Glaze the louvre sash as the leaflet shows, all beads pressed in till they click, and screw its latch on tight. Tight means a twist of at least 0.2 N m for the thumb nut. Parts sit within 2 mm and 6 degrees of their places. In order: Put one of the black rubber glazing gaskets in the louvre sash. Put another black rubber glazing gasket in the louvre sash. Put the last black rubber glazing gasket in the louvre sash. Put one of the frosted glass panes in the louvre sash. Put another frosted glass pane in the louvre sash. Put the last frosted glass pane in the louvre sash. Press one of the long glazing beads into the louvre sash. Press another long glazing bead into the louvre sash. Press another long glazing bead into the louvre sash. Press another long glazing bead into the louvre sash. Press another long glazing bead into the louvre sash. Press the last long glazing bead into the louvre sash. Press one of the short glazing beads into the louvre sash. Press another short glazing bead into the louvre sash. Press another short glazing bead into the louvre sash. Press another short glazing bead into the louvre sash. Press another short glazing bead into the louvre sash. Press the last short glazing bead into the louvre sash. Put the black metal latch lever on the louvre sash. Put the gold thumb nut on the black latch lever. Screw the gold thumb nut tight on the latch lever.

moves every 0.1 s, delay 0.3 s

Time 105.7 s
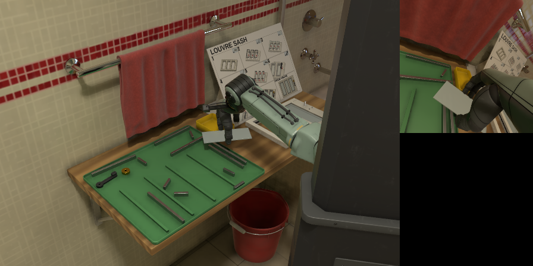C534 R524695540503600504491496600054t520519649i531592650m508592650r487551567e580643439

R527497518501517498500
R526497517501517498500
R526497517501518498500
R526498517500518498500
R526498517500517498500
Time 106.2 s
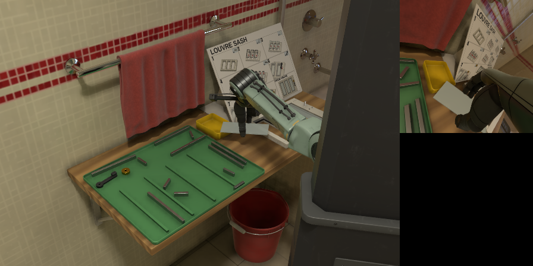C534 R540694549507600504524494597054t520519649i531592650m508592650r487551567e578642444

R527498518501517498500
R527498518500517498500
R526497517500517498500
R524497516500516498500
R519502512500513498500
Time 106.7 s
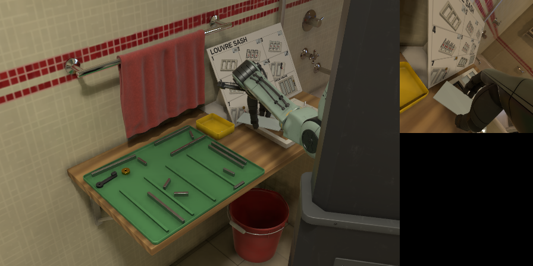C534 R554693559510599502555493583054t520519649i531592650m508592650r487551567e574640454

R514510509500509498500
R508514505500505499500
R503512502
R501508499
hold
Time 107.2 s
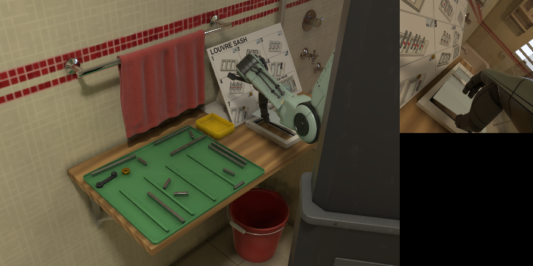C534 R566695566513599498575491566054t520519649i531592650m508592650r487551567e572637465

hold
R499500500
hold
hold
R500502501498499495500
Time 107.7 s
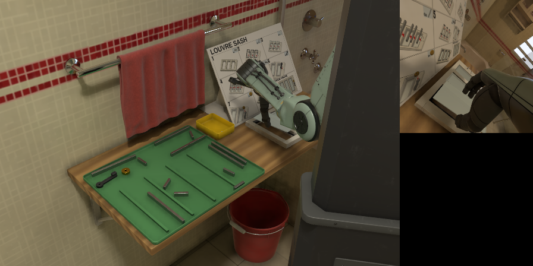C534 R567698566513599498575491565054t520519649i531592650m508592650r487551567e572637465

R500504502496499492500
R500505502496499494500
R499505502497500497500
R498503500499500498500t499509499
R498501499499500499500
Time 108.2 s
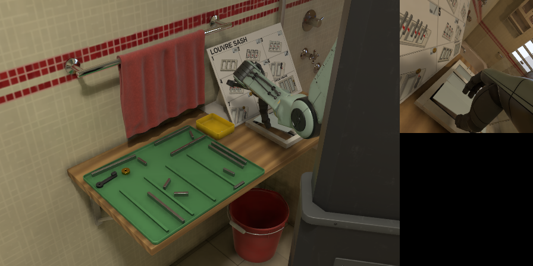C534 R567699567519598495574488566054t520519649i531592650m508592650r487551567e570635468

R499502499497501502500
R500503502495501504500
R500503503495501504500
R500502503497501503500
hold
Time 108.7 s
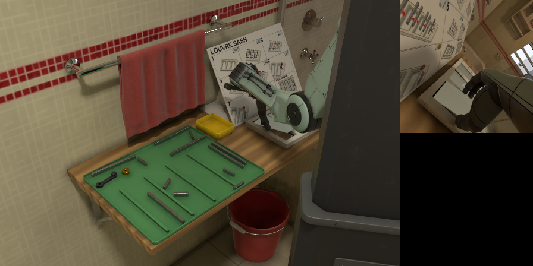C534 R567701567522597491574490566054t519519649i531592650m508592650r487551567e568634471

hold
R499499500
hold
R500500500499500500500t501507499i500497499m500496499
Rt500502500i500499500m500499500
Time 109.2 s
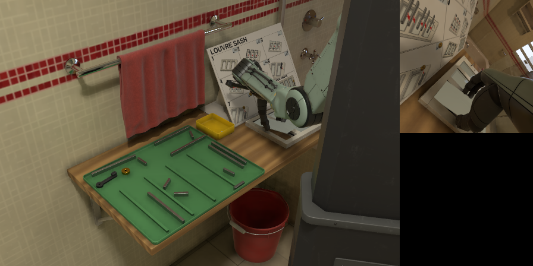C534 R567702567517597486575496566054t518519649i531592650m508592650r487551567e568632474

Rt500499500i500501500m500501500
hold
Rt500499500i500501500m500501500
Rt500497500i500504500m500504500r500498505
Rt501495500i500506500m500506500r500497507
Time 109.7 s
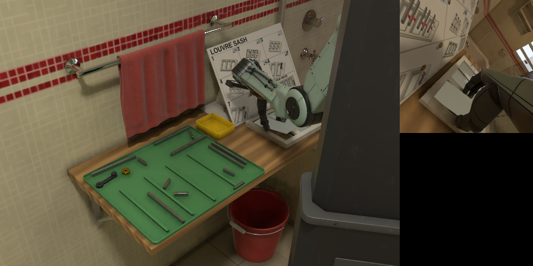C534 R567702567517597485575497565056t519518649i531593650m508593650r487551567e568632475

Rt501497500r500497508
Rr500499507
hold
R500498500r500501503
R499489499501499501500
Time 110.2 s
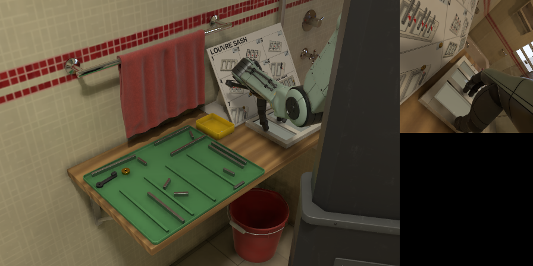C534 R566702567517597485575497566064t519514649i531598650m508598650r487549573e568632475

R499481497502498502500
R500482491504496505500
R500487486507493509500
R500491484507493510500
R500493485506494509500
